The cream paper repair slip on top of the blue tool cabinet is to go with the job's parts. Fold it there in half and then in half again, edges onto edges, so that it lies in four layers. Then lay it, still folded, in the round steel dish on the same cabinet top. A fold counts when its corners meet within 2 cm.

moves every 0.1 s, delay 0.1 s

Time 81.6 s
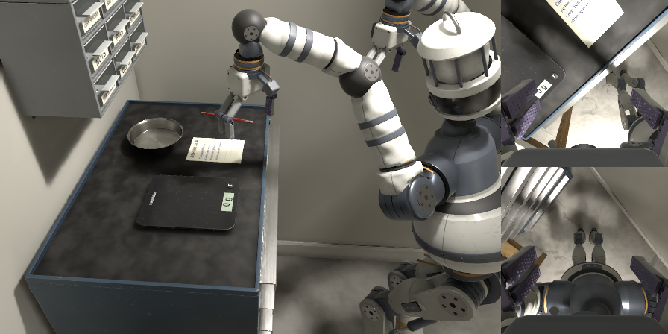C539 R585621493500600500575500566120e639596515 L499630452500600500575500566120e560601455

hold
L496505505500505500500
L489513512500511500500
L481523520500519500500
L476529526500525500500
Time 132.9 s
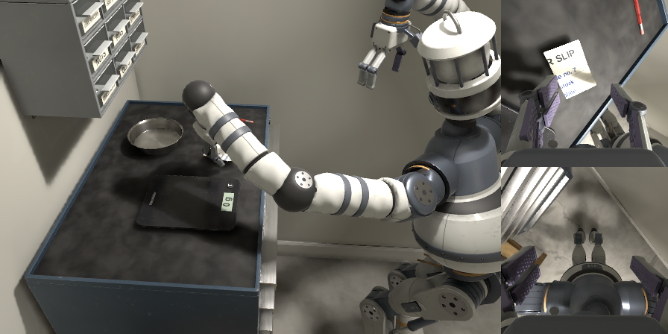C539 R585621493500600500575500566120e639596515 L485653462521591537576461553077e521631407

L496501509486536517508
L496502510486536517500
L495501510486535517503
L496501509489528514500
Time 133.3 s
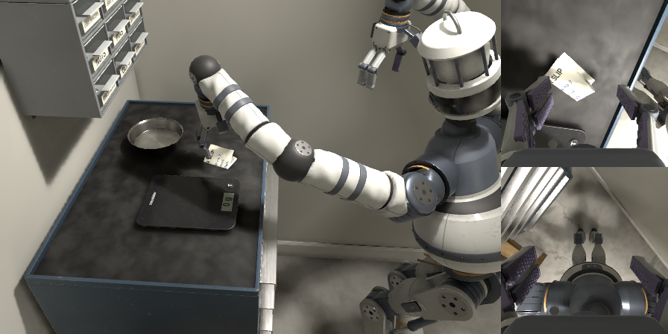C539 R585621493500600500575500566120e639596515 L483653465511599511598487514093e522625419

L497500507492520510500e502499510
L498500503496510506500
L499500501498504502500
hold
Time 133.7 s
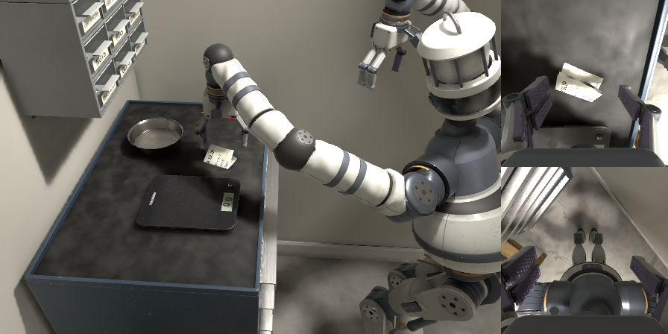C539 R585621493500600500575500566120e639596515 L482653467500600500600500490094e523625422

L500500500500500500500
hold
hold
L497500495500507500492
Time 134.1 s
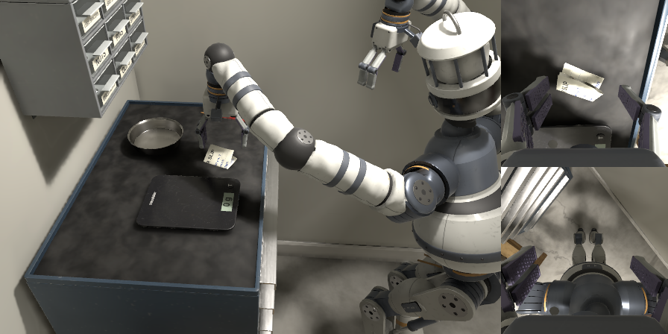C539 R585621493500600500575500566120e639596515 L482653467500600500599500490094e523625422

L493501490500514500484
L490501487500518500500
L490500487500519500476
L491499487500519500500
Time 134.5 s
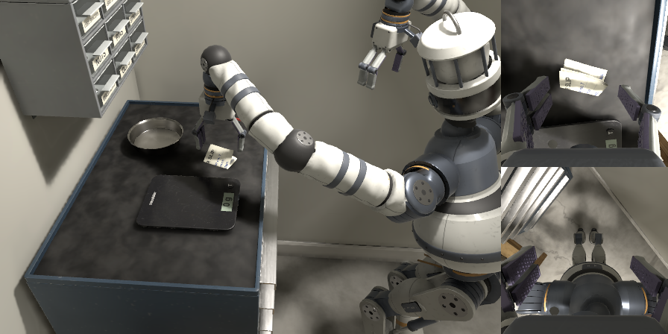C539 R585621493500600500575500566120e639596515 L480654464500600500597500475088e523625421

L491500488500517500500
L494500492500511500500
hold
hold
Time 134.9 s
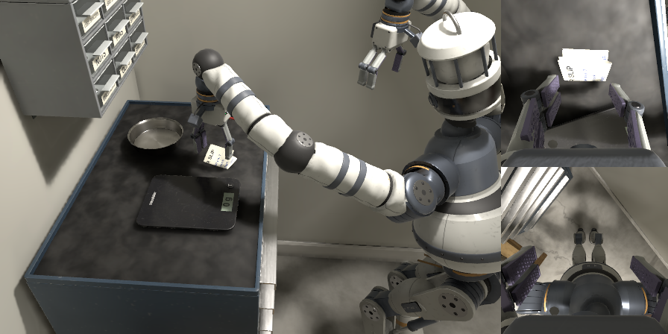C539 R585621493500600500575500566120e639596515 L477653459501600500589500453070e522625420

L500500500500500501470
hold
hold
hold
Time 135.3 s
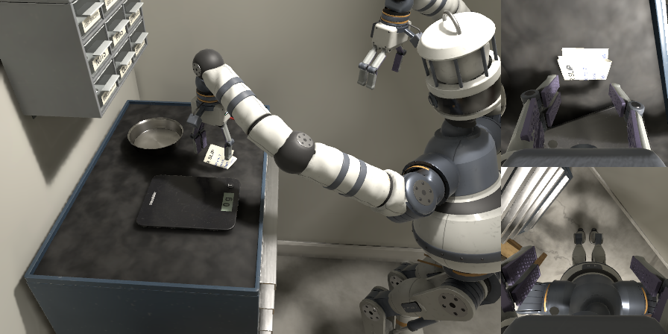C539 R585621493500600500575500566120e639596515 L477653459500600500588500453070e522625419

hold
hold
L500501500
L500505500
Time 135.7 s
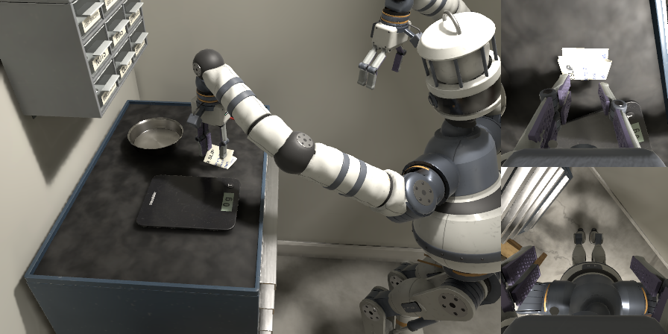C539 R585621493500600500575500566120e639596515 L477653459500600500588500453040e522625419

L501510501
L501513501
L501514502
L501513502
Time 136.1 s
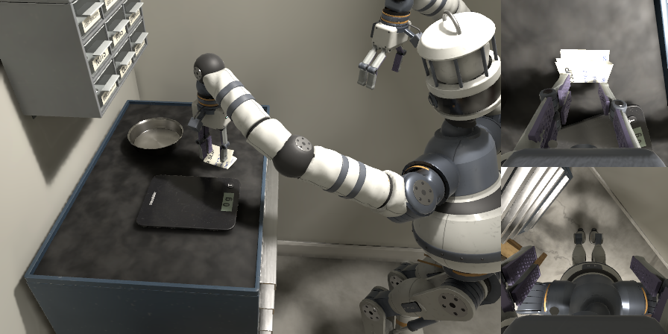C539 R585621493500600500575500566120e639596515 L477657460500600500588500453040e521627417

L501512502
L500510501
L500509500
L500506500
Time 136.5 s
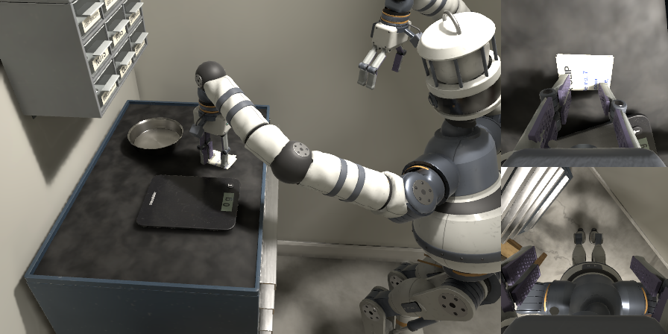C539 R585621493500600500575500566120e639596515 L477661460500600500588500453040e521629415

L500502500
L500495500
L500488501500500500512
L500482502
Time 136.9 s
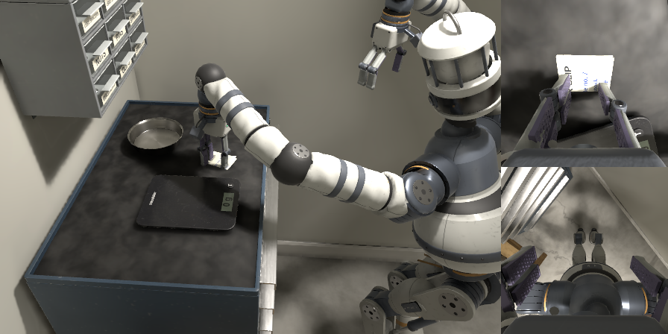C539 R585621493500600500575500566120e639596515 L477661460500600500588500453040e521628416

L501482502500500500540
L501488502500500500540
L501495501499500500540
L500500500499500500517
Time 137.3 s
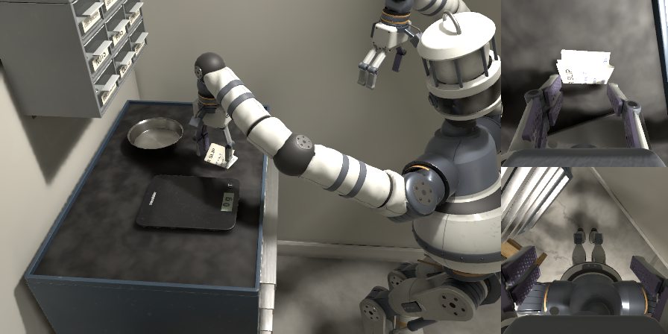C539 R585621493500600500575500566120e639596515 L477655461500600500588500453090e522626419

hold
hold
hold
L501496502500501500476
L501492504500503500460
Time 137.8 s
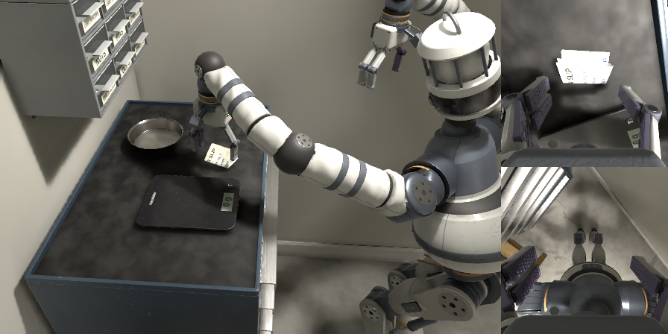C539 R585621493500600500575500566120e639596515 L477655461500600500588500453094e522625419

L501493503500502500460
L501497502500501500460
hold
L500500500
